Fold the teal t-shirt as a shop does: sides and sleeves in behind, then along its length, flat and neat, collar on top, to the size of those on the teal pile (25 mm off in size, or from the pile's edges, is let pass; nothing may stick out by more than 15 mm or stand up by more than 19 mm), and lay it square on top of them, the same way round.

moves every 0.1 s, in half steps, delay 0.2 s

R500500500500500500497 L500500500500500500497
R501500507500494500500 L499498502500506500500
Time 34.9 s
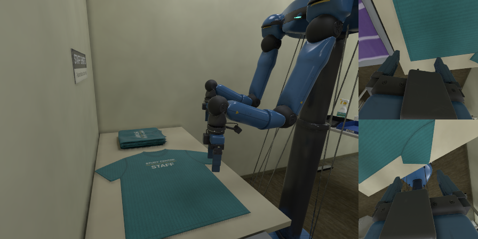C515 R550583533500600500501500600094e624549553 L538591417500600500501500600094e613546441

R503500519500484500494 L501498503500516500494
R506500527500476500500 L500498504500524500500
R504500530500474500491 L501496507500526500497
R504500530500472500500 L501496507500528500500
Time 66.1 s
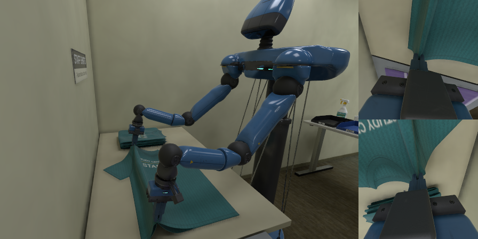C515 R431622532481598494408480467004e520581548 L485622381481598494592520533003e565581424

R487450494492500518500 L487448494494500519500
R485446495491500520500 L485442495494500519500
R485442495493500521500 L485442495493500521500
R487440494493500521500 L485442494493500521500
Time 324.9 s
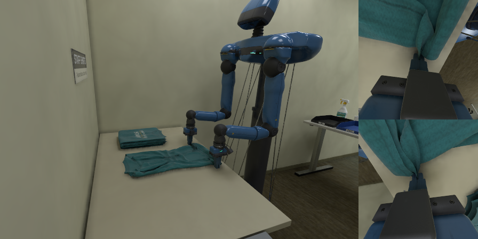C515 R526641584500600500406500466004e598586618 L562641500500600500594500534003e640586517

R513472501 L511472505
R517472501 L513474506
R519474502 L517476507
R521476502498500499500 L516478509
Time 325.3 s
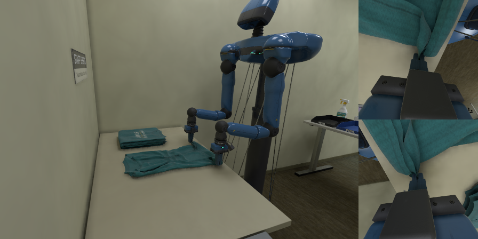C515 R528636584499600500406499466004e599586619 L564636501499600500594500534003e642585518

R525478502496500498500 L517480512502500501500
R532480503496500498500 L520480515504500500500
R536480503497500497500 L523480517504500500500
R540484502497500497500 L524484519504500502500
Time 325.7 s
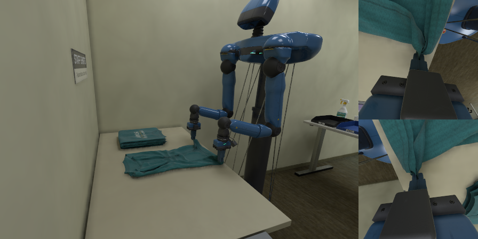C515 R533631585500600499406499466003e603585621 L568631503499600501594500534003e645585518

R541490500496500498500 L525488522504500502500
R542496499494500498500 L525492522506500502500
R539498495494500498500 L525498524506500502500
R536500492494500498500 L521500527506500502500
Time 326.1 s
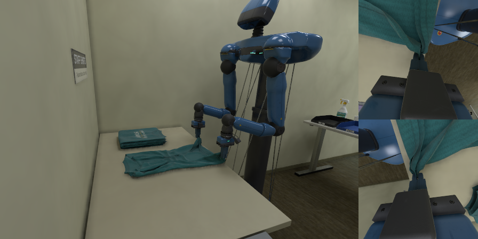C515 R542628585501600496406500466004e609584625 L573628508498600504594500534003e651584519

R536500492493500497500 L519500528508500501500
R534500491493500497500 L516502529508500501500
R531502489494500498500 L513502530506500502500
R529504489494500498500 L513502530506500502500
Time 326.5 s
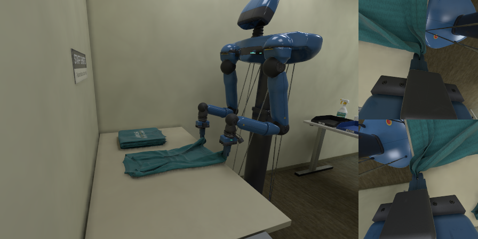C515 R550628584503600491406500466004e615583629 L578628513497600509594500534003e657582519

R529504489494500498500 L512504527506500502500
R524506489494500498500 L511504524506500501500
R520506489 L509504519
R511502494498500499500 L504502511502500501500
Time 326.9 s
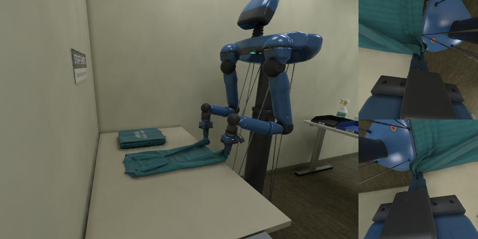C515 R557629581505599487406500466004e619581633 L581629520495599513594500534003e662581518

R503500497498500499500
hold
hold
hold
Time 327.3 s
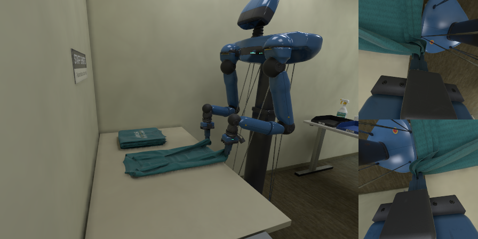C515 R559629580505599486406500466004e620580635 L581629522495599515594500534003e664580517

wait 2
R501500503500510500500 L502500496500492500500
R501500507501518498500 L503500493501482498500
R500500509503522497500 L506500492500476496500
R502500510503526497500 L506500492500474496500
R502502510503528497500 L506502492500472496500
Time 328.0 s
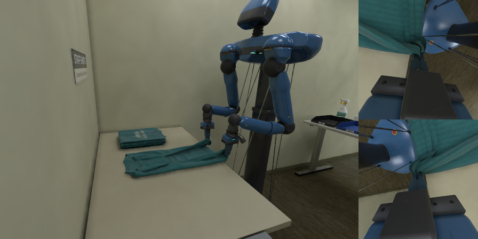C515 R559629581505599485404501473004e621580636 L582629521494599515592499540003e664580518

R502502510503530497500 L508502492500472496500
R502504510503530497500 L508504491498470495500
R504504511503532497500 L508504491498468495500
R505504509503534497500 L509506493500466496500
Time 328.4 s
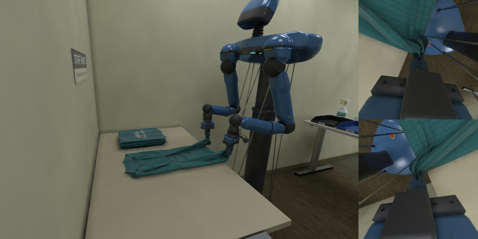C515 R559630583504599487400503494003e622580636 L583630519495599513581496558003e665579519

R505506509503534497500 L509506493500464496500
R504506511503536497500 L509506493500464496500
R504506511504536495500 L507506494500464496500
R507508509504536495500 L506506496498464495500
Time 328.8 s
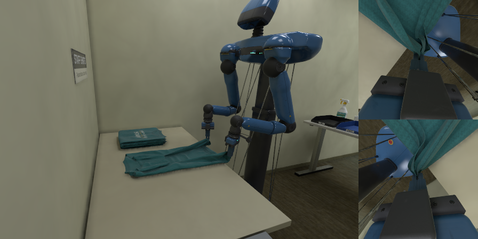C515 R560631585503599489402505520003e624579637 L585631517496599511563494578003e667579519

R507508509503536497500 L508508497498464495500
R505508509502536496500 L510510498500464496500
R503510508502536496500 L510510498500464496500
R506512507503536499500 L510510498499464497500
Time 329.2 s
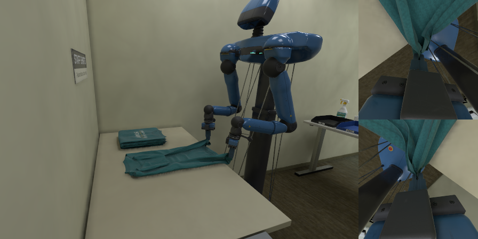C515 R562633587503600491412507547003e625578638 L587633516496600509538493592003e668578520

R508512508503536499500 L510512498501466498500
R508512508503534497500 L510512498501466498500
R507512505503532497500 L509512500499466497500
R507514505501532498500 L511512500500468496500
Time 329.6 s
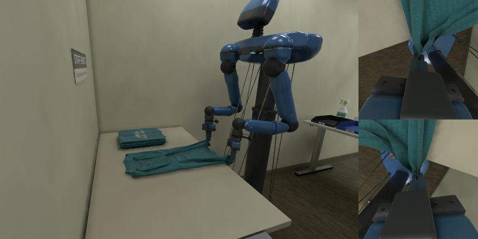C515 R563635589502600491429508570003e627577639 L589635516497600509511492599003e671577520

R508514506501530498500 L511514500500470496500
R508512506503528499500 L508514501499472497500
R507512505503526499500 L508512501499474497500
R506510502501524498500 L508512501501476498500
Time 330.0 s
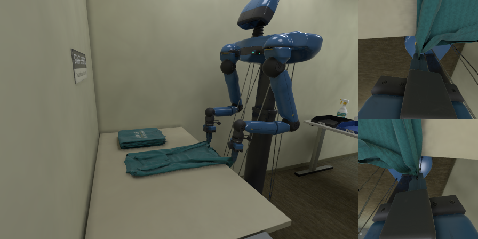C515 R564638590502600492448508585003e628576641 L591638516497600507486492599003e672576520

R506508502501520498500 L506510501501480498500
R504506502501512498500
L500500500500498500500
L500500500
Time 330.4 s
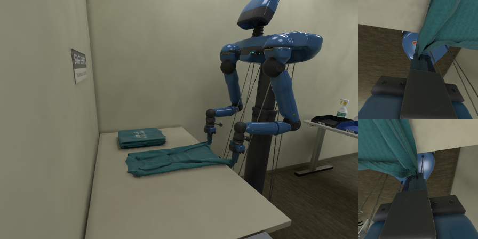C515 R566641591502600493465507593003e629576642 L593641516498600507468493594003e674575520

hold
hold
hold
hold
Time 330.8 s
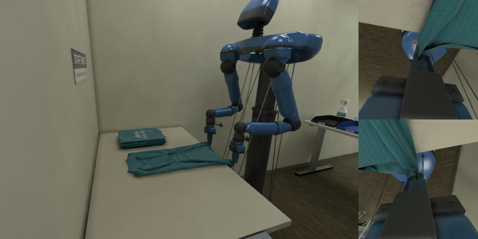C515 R566641591502600494466507594003e628576642 L593641516498600507467493594003e674575520

hold
hold
hold
hold
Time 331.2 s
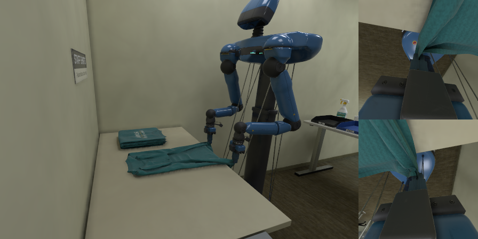C515 R566641591502600493466507594003e628576642 L593641516498600507467493594003e674575520

hold
hold
hold
L500500500500498500500
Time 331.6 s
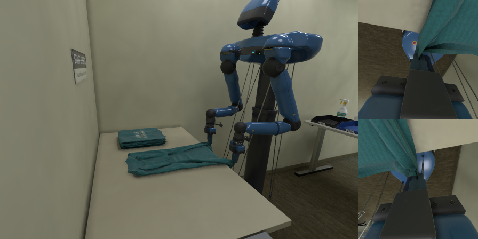C515 R566641591502600493466507594003e628576642 L593641516498600507467493594003e674575520

hold
hold
hold
hold
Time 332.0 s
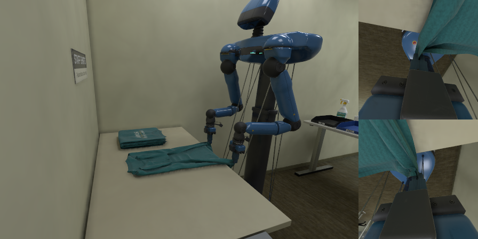C515 R566641591502600493466507594003e628576642 L593641516498600507466493594003e674575520

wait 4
R503492497498500499500 L500492504502500501500
R505484493496500498500 L499484508504500502500
R507482490496500498500 L499480513504500502500
R507482488494500498500 L500478515506500502500
R508482486493500497500 L499480517506500502500
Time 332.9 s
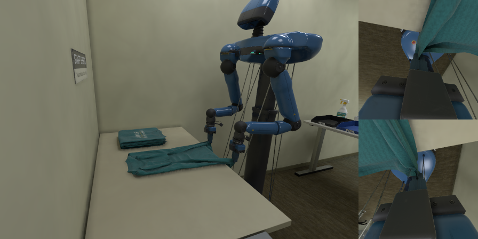C515 R566639590503600492466508594003e629575642 L593639517497600508466491594003e674575520

R511482485493500497500 L497484518508500501500
R512486483493502497500 L496488520508500501500
R511492481493500497500 L493490521507500503500
R510494476490500498500 L494494524509500504500
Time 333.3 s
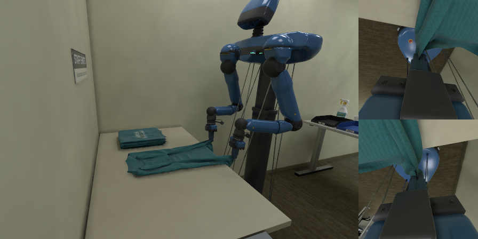C515 R568635587505599487466513593003e629575643 L593635520496599513467487593003e675575518

R512496472488500497500 L494498528512500503500
R512498472491500496500 L494498530512500503500
R513498471491500496500 L491498531511500505500
R513498471489500495500 L491498531511500505500
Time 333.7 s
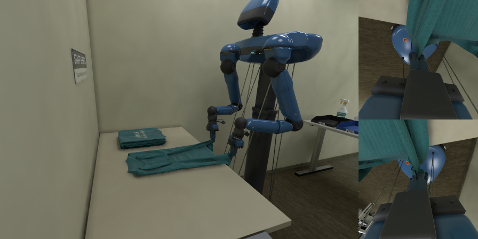C515 R571634582507598480467521592003e628575645 L591634526493598520467479592003e675575517

R513498471489500495500 L491498531511500505500
R512498472488500497500 L491498531511500505500
R511500474488500497500 L492500529510500502500
R511502474489500495500 L493502527510500502500
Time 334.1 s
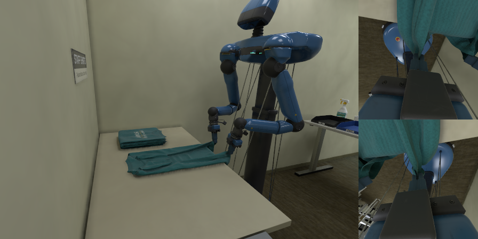C515 R573634575510596473468528590003e625575646 L589633533490596527468471590003e675575514

R511504474489500495500 L491504525511500505500
R510506476489500495500 L491506525511500505500
R510508478490500498500 L492508523509500504500
R509508480490500498500 L493508521509500504500
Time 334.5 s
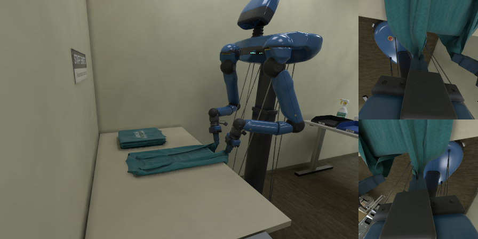C515 R576634570513593465469537588003e624576647 L587634539488593535469463588003e674575512

R509508480491500496500 L493508521510500502500
R506508481493500497500 L494510519508500501500
R505508483493500497500 L495508517507500503500
R506506485494500498500 L495506515507500503500
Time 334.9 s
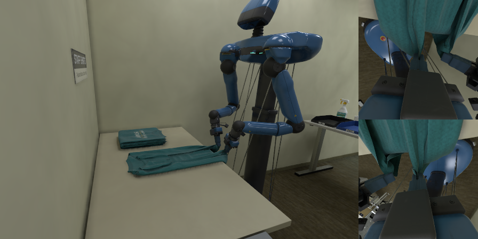C515 R578636565515590459470544585003e623576648 L586636544485590541470456585003e673576511

R506506487494500499500 L497506512506500502500
hold
hold
L500500500
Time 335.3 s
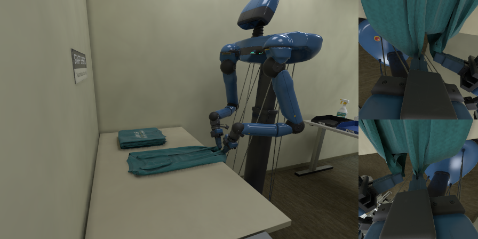C515 R579638561516588455470548582003e621576648 L584638547484588546470452582003e673576510

hold
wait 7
R497500507 L496500509
R493498517 L492502518
R491498520 L490502522
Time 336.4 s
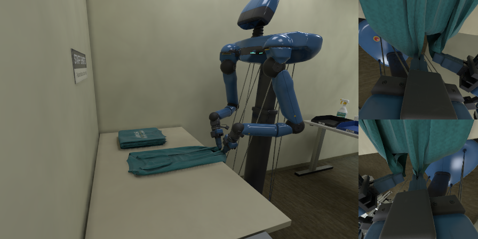C515 R579638561516587454470549582003e622576648 L584638547484587546471451582003e673576510

R490500522 L490502522
R490500524 L490504524
R488500523 L488508523
R489500521 L488510519
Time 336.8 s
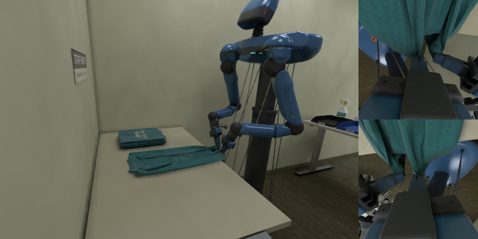C515 R577638566516587454470549582003e626575646 L582639552484588546470452582003e669577506

R492500518 L489510515500500500505
R496500514 L493510510
R497500507 L496506505500500500515
R498498506 L498502499
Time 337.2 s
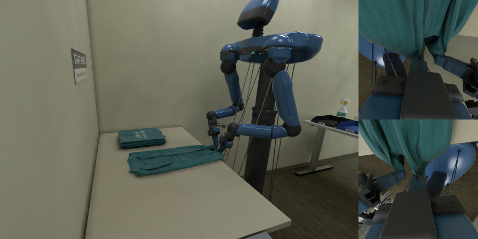C515 R575638570516587454470549582003e631575641 L580641556484588545471452582003e665579504

R498498504 L502500496500500500507
L504498495
R500498500 L503494493
R502498496 L506484487498500499500
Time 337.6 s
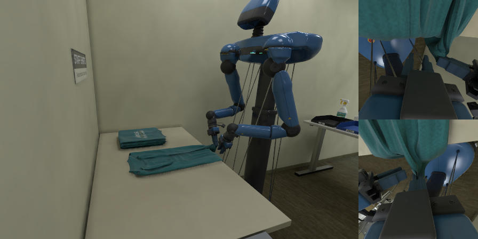C515 R575638572516587454470549582003e632574640 L579642556484588545470452583025e664579504

R506498492 L508472482496500498500
R510498482 L511456474493500497500
R512498472 L513442466488500497500
R513500464 L514444458486500496500
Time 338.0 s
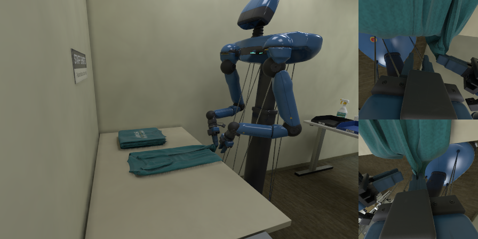C515 R575637571516587454470549582003e632574641 L581638554484588544470453583025e666578505

R513502460 L513452451487500494500
R514504458 L506462450489500495500
R514504458 L501472452491500496500
R512508462 L498480455491500496500
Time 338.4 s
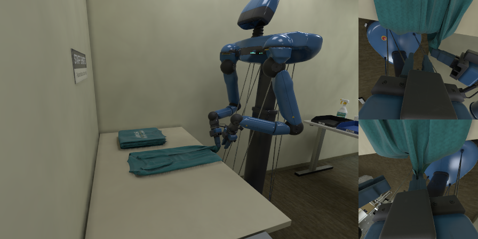C515 R578638563516588454470548582003e624576647 L584626544487592536469461587025e670577508

R509510465 L494486463491500496500
R508510471 L493492471493500497500
R506510476500500500504 L492494477494500498500
R502510486 L492496483496500498500
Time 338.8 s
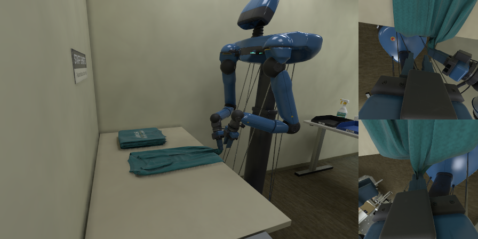C515 R581640555516588454470548582003e615578648 L583621535489595530468468589025e668578514

R498508495500500500514 L491500485496500498500
L492502488
R498500504498500499522 L492500488497500501500
R498498506 L490500487496500500500
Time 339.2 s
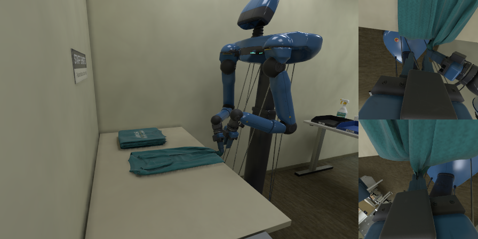C515 R581642551516588455470548583003e612579646 L582620530491596527467471590025e665579516

R498494506500500500500 L492500488
R497484512502500501500 L492500488498500499500
R497472518504500502500 L492500488496500498500
R491456526510500502500 L492500488
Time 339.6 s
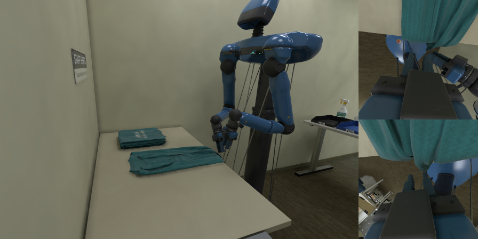C515 R581641552516587454470549582025e613579646 L580621528491596525468473591025e663580517

R486446533514500504500 L494498489498500499500
R479444539513500506500 L494498489498500499500
R473446543513500506500 L494500489496500498500
R467452540514500504500 L492500488
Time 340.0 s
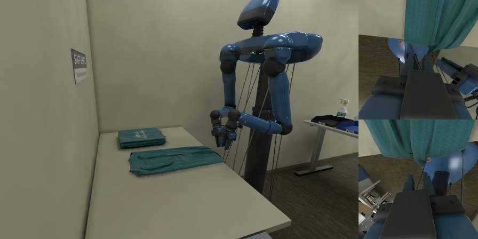C515 R579632558514590460470543585025e615578647 L578621525492597523467475591025e661581518

R466462533512500503500 L492500488498500499500
R477480518508500501500 L497500492498500499500
hold
R499500502
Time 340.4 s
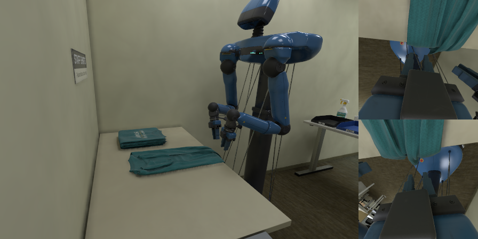C515 R572622566511594468468534588025e619579643 L576621522492597521467477592025e658582518

hold
R500498500
hold
hold
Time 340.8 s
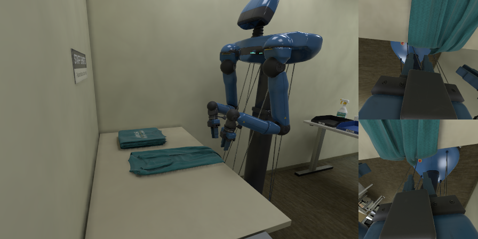C515 R571621567511595469468533589025e619579642 L577621522493598521467478592025e658582518

hold
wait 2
R480498500502496505500 L487496494497504503500
R461494499502494510500 L472494488493508506500
R451494496504492511500 L461496483493510506500
